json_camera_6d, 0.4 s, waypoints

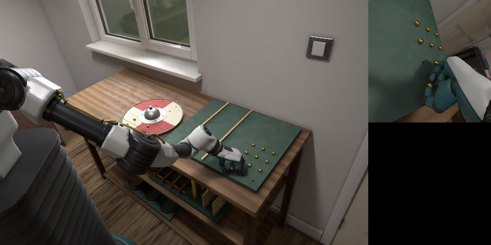R 199 197 1023, 19 88 43, 97 -23 4, 5, tips 17 32 107, 18 62 108, 6 44 74, -10 40 66, -22 39 59. Base. Camera 814, -11 -79 -60
{"arm": {"position": [0.199, 0.197, 1.023], "rotation": [-0.139, -0.406, 0.903, 0.972, -0.233, 0.044], "gripper": 0.005, "thumb": [0.017, 0.032, 0.107], "index": [0.018, 0.062, 0.108], "middle": [0.006, 0.044, 0.074], "ring": [-0.010, 0.040, 0.066], "little": [-0.022, 0.039, 0.059]}, "base": [0.000, 0.000, 0.000]}

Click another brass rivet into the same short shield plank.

{"arm": {"position": [0.199, 0.198, 1.023], "rotation": [-0.138, -0.406, 0.904, 0.972, -0.233, 0.043], "gripper": 0.006, "thumb": [0.017, 0.031, 0.106], "index": [0.018, 0.059, 0.107], "middle": [0.006, 0.043, 0.073], "ring": [-0.010, 0.040, 0.065], "little": [-0.021, 0.039, 0.059]}, "base": [0.000, 0.000, 0.000]}
